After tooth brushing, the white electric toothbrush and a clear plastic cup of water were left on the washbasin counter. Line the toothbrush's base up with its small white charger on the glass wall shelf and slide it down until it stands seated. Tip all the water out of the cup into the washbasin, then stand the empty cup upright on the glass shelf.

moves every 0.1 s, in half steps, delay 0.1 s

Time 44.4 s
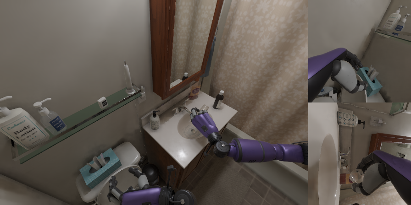C544 R586719433529536589424452544056t527536718i542618719m510619719r483575598l461574589e711686329 L451696311445548569581511557070t527466718i542370720m511370719r483430616l463432604e501693166

hold
hold
hold
hold
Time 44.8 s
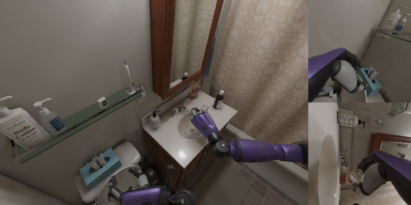C544 R586719433529536589424452544056t527536718i542618719m510619719r483575598l461574589e711686329 L451696311445548569581511557070t527466718i542370720m511370719r483430616l463432604e501693166

hold
R502488499491502510500
R504478499481504522500
R506468500474506532500e490498505
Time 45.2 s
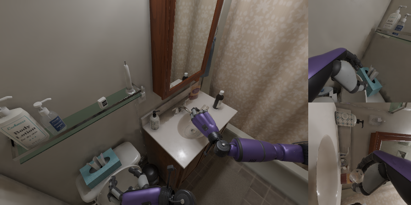C544 R586718433528541587427450547056t527536718i542618719m510619719r483575598l461574589e711686329 L451696311445548569581511557070t527466718i542370720m511370719r483430616l463432604e501693166

R510466501468508537500e490498505
R512462503465510542500e491500504
R512462503464512546500e489502503
R512460503464512546500e487502502
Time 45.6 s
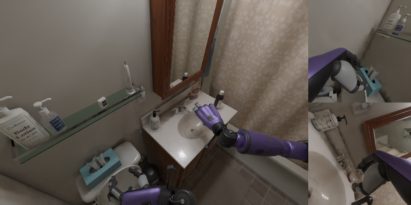C544 R587713433516569571446446565056t527536718i542618719m510619719r483575598l461574589e715685329 L451696311445548569581511557070t527466718i542370720m511370719r483430616l463432604e501693166

R510460503464512544500e485502502
R498458493467512540500e475506499
R483458478470510539500e462512495
R463456462475510536500e447518489
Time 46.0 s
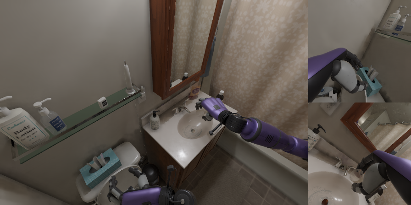C544 R585706431494588547469454583056t527536718i542618719m510619719r483575598l461574589e717685329 L451696311445548569581511557070t527466718i542370720m511370719r483430616l463432604e501693166

R448452451478508533500e431522486
R433450439480508532500e418526482
R424450432483506530500e410526480
R421450429483506530500e407524477
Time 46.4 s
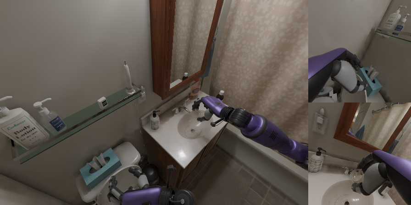C544 R571696418470591530485464592056t527536718i542618719m510619719r483575598l461574589e708689325 L451696311445548569581511557070t527466718i542370720m511370719r483430616l463432604e501693166

R421450429481504530500
R421450429481504530500
R419450428480504532500e407516469
R419452428480504532500e412514466
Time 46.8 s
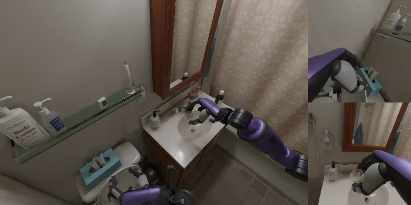C544 R553685402450585518496477597056t527536718i542618719m510619719r483575598l461574589e692695317 L451696311445548569581511557070t527466718i542370720m511370719r483430616l463432604e501693166

R421452429480502532500e430502484
R421452429480502532500e446494499
R422452431480502532500e460486517
R420450433483502528500e463476539
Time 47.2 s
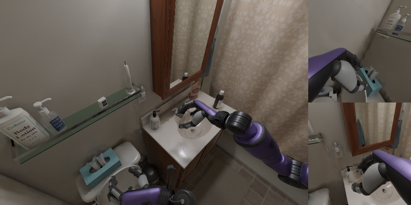C544 R533674386431572508503492600056t527536718i542618719m510619719r483575598l461574589e678698310 L451696311445548569581511557070t527466718i542370720m511370719r483430616l463432604e501693166

R419446437484502525500t500518497e459466555
R417440442489502518500e442454564
R415434448493502510500e425446565
R411426455496502505500e396446542
